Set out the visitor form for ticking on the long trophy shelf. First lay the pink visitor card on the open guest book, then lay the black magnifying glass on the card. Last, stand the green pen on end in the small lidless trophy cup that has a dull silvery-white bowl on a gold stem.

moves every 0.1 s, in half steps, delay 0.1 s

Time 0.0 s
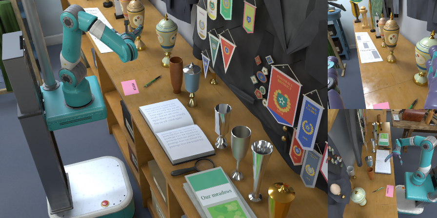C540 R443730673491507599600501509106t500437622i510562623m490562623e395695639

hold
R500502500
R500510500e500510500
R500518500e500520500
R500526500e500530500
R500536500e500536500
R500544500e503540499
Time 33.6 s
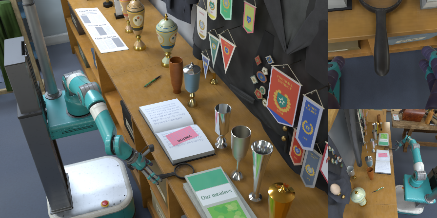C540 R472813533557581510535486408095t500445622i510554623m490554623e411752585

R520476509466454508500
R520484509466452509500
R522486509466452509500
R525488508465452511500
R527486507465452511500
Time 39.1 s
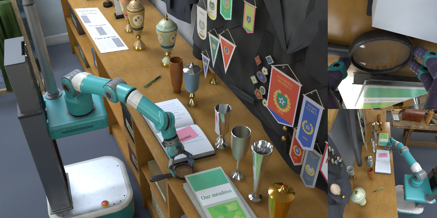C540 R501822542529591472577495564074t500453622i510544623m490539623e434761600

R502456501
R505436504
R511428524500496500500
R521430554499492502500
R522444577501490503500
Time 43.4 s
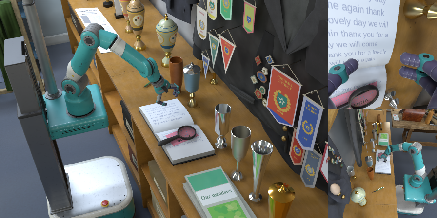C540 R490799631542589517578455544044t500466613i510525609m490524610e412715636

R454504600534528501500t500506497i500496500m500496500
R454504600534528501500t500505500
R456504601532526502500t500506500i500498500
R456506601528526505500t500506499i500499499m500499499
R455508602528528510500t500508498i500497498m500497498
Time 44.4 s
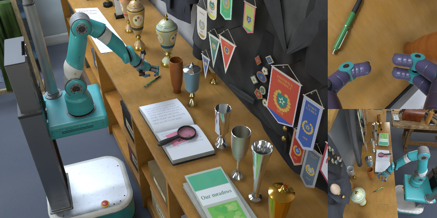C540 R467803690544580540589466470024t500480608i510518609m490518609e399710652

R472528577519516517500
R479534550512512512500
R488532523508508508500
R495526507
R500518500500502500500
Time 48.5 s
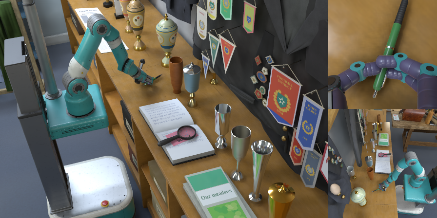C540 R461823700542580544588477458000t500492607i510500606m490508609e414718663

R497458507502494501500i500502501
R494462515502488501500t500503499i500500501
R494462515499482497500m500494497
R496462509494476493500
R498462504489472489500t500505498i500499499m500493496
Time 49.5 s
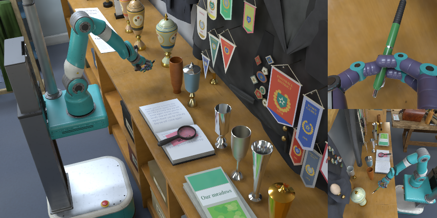C540 R460803702537580546591458500000t500491608i510501607m490508610e398710655

R513470490473460471500t500503498
R513472490471460471500
R514470493471460471500
R516470498472462473500t500504498i500499500
R515472500470462474500t500505497i500498499m500492495
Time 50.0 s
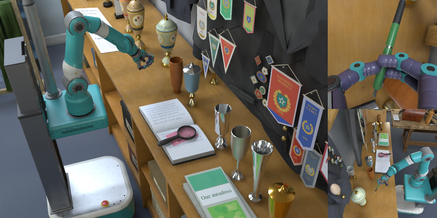C540 R464794699542581540569442544000t500491608i510502607m490508610e393708652

R514472502469462476500t500504498i500499500
R514472502469462476500t500505497i500499499
R516474504467464475500t500506497i500499499m500491494
R518472508464466476500t500507496i500498498
R521470507464468476500i500497498m500489493
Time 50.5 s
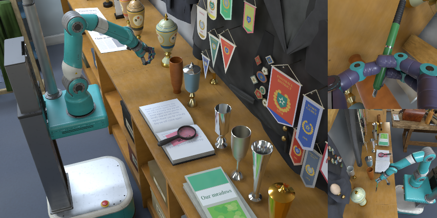C540 R468786699549581531530451582000t500491608i510500607m490508610e391708653

R523470507464470476500t500508495
R526468511463472476500m500488492
R529464512461476475500t500507496i500498499m500489493
R534460512461478473500t500508496i500497499m500488493
R537456511461482468500
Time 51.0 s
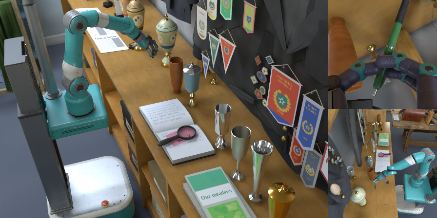C540 R475778702559579519500477597000t500492608i510500606m490508610e392709655

R537454509459484468500
R537452509460486466500i500497498m500488492
R539452510458486465500
R538452514456488464500
R536456513456490464500
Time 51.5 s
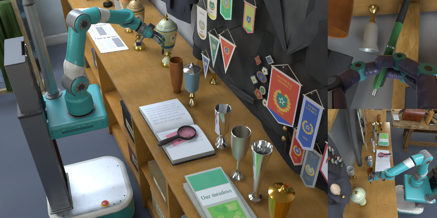C540 R485765704579562502484518597000t500492608i510499607m490508610e395710660

R531460513454492465500
R529464512453494467500
R530468517451494466500
R533470520452494465500
R544474525456496466500
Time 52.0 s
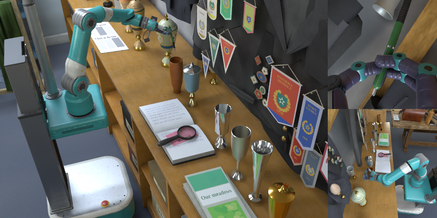C540 R495754708594532488489561578000t500492608i510499607m490508610e400713668

R555478525463496469500
R559492514476496479500
R557504498
R556510491
R553512492
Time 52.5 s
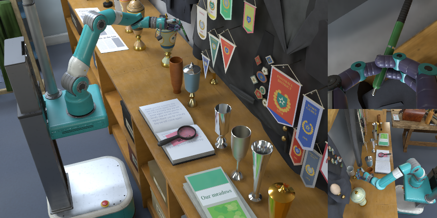C540 R509749712599508485502581558000t500492608i510499607m490508610e410721676

R551510493
R544508494
R526506496
Rt500506497i500498499
Rt500503499i500501500m500490494
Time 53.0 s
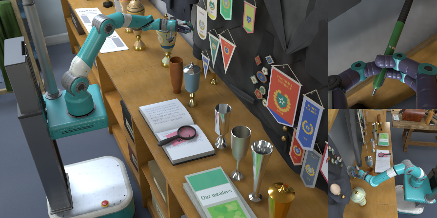C540 R521751710599508485502581558000t500492608i510499607m490508610e417726678

Rt500502500m500491495
R503500497i500501500
R517504490501500498500t500504498m500490494
R530510485t500505497i500499499m500490493
R537514483501498498500t500506497m500489493
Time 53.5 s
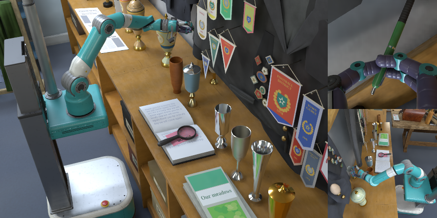C540 R523752709599507485503581558000t500491609i510500607m490508610e419727678

R539516486502498496500
R536520491t500504498i500499500m500491494
R534524497504500500500t500503499i500500501
R525526497510500502500
R518530494514502504500t500504498i500499500
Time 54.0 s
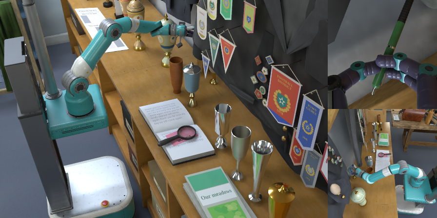C540 R532757706599506486504580560000t500491609i510500607m490508610e425732678

R515530491515504506500t500505497i500499499m500490493
R513532490515504506500t500506497m500489493
R510530491515502506500
R510528491514502508500
R510526491512502507500
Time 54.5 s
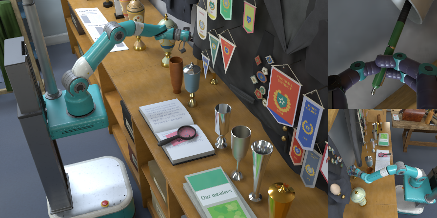C540 R536766704598514485501570571000t500492609i510500607m490508610e429737678

R509524493513502505500
R509522493511502505500
R509520493508502506500
R507518494508502506500
R506514496508500506500
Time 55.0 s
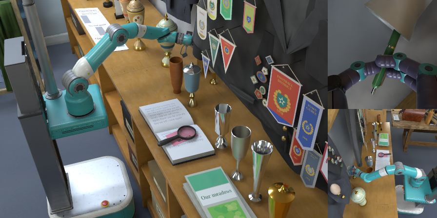C540 R539772702597520484499563578000t500492609i510500607m490508610e431739678

R503508497506500502500
Rt500503499i500501501m500491494
R500502500t500503498
Rt500505498i500499500m500490493
Rt500504498m500492495
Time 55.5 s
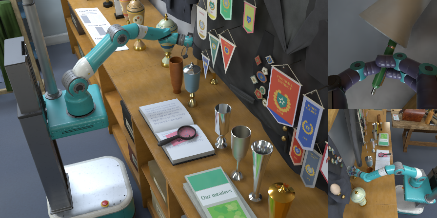C540 R540774702596522485499560580000t500491609i510500607m490508610e432740678

Rt500501500i500500499m500497499
Rt500499500i500501500m500501500
Rt500498500i500503500m500502500
Rt500497499i500504500m500503499
Rt500496499i500505500m500504499
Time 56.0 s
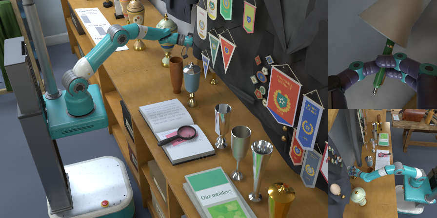C540 R540774702596522485499560580002t500489609i510501607m490510611e432740678

Rt500490500i500515502m500510499
Rt500493500i500514502m500508499
Ri500511502m500505500
hold
hold
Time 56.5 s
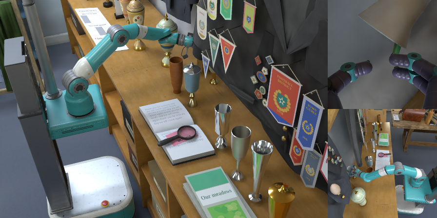C540 R540774702596522485499560580022t500481609i510516609m490518609e432740678

hold
Ri500501500
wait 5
R484498506
R468496515
R459494520
